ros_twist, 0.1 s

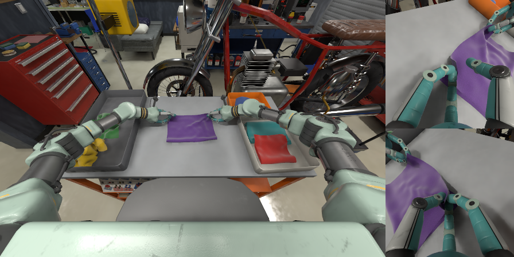R 647 -111 910, 35 72 -60, 34 -69 -63, 1, tips 0 -17 149, 5 -1 145, -3 -1 146. L 641 143 910, 39 -71 -58, -33 -70 63, 23, tips 0 44 147, 4 6 145, -3 5 144. Base. Head 0 52. Camera 103 0 1488, 61 0 -79, 0 -100 0

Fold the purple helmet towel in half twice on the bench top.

right_twist: {linear: {x: 0.000, y: 0.000, z: 0.000}, angular: {x: 0.00, y: 0.00, z: 0.00}}
right_gripper: {position: 0.019}
right_thumb: {thumb_x: 0.000, thumb_y: -0.035, thumb_z: 0.001}
right_index: {index_x: 0.000, index_y: 0.000, index_z: 0.000}
right_middle: {middle_x: 0.000, middle_y: 0.000, middle_z: 0.000}
left_twist: {linear: {x: 0.000, y: 0.000, z: 0.000}, angular: {x: 0.00, y: 0.00, z: 0.00}}
left_gripper: {position: 0.036}
left_thumb: {thumb_x: 0.000, thumb_y: 0.000, thumb_z: 0.000}
left_index: {index_x: 0.000, index_y: 0.000, index_z: 0.000}
left_middle: {middle_x: 0.000, middle_y: 0.000, middle_z: 0.000}
cmd_vel: {linear: {x: 0.000, y: 0.000}, angular: {z: 0.00}}
head: {pan: 0.00, tilt: 0.00}
